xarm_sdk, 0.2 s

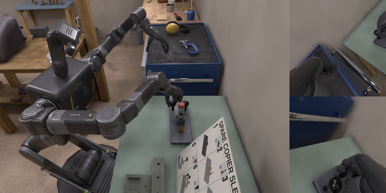R 545 183 893, 0 0 -100, 73 69 0, 22, tips 8 22 125, 22 71 125, 7 45 69, -10 42 62, -22 41 55. L 393 430 1058, 0 0 -100, -100 0 0, 96, tips 15 12 123, 21 -106 124, 4 -106 125, -13 -107 122, -28 -104 102. Base. Camera 681 -625 1617, -26 72 -64, 95 30 -6
right.set_servo_cartesian([545.2, 183.1, 893.5, -180.0, 0.1, 133.4])
right.set_gripper_position(191)
right.move_thumb(8.1, 21.6, 124.7)
right.move_index(21.6, 71.3, 125.2)
right.move_middle(6.7, 45.1, 69.1)
right.move_ring(-9.8, 41.6, 62.2)
right.move_little(-21.7, 41.0, 55.4)
left.set_servo_cartesian([392.9, 429.9, 1058.1, 179.9, -0.1, -90.0])
left.set_gripper_position(850)
left.move_thumb(15.1, 12.0, 123.1)
left.move_index(21.1, -105.7, 124.2)
left.move_middle(4.0, -106.2, 125.3)
left.move_ring(-12.6, -106.9, 121.5)
left.move_little(-28.1, -104.4, 102.2)
base.move(0.0, 0.0, 0.0)

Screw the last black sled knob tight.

right.set_servo_cartesian([545.3, 183.0, 893.0, -179.9, 0.1, 133.4])
right.set_gripper_position(87)
right.move_thumb(-4.6, 30.8, 124.2)
right.move_index(33.3, 62.6, 124.7)
right.move_middle(6.7, 45.1, 68.3)
right.move_ring(-9.8, 41.6, 62.3)
right.move_little(-21.2, 41.0, 54.9)
left.set_servo_cartesian([393.0, 430.1, 1058.0, 179.9, 0.0, -90.0])
base.move(0.0, -0.1, 0.0)
